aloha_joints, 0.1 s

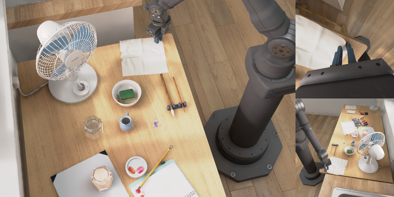R joints 36 47 95 0 37 16, 431 -298 17, 0 0 -100, -79 -62 0, 17. Camera 730 806 1511, -11 -48 -87, -97 23 -1
[0.627, 0.827, 1.663, -0.002, 0.648, 0.281, 0.15]

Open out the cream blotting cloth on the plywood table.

[0.628, 0.828, 1.662, -0.002, 0.649, 0.281, 0.20]
